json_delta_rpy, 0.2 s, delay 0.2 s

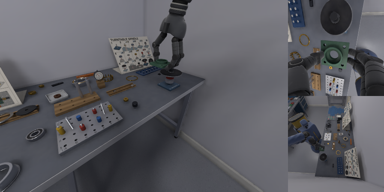R 619 -128 191, 19 13 -97, -78 -58 -22, 68, tips 0 -46 176, 15 44 178, -15 45 178. Base. Head -3 34. Camera 142 -9 316, 83 -4 -56, -5 -100 0

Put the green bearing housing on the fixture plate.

{"arm": {"position": {"x": -21.3, "y": 35.0, "z": -3.2}, "rotation": {"roll": -0.5, "pitch": -0.2, "yaw": -0.1}, "grip": 0.35}}
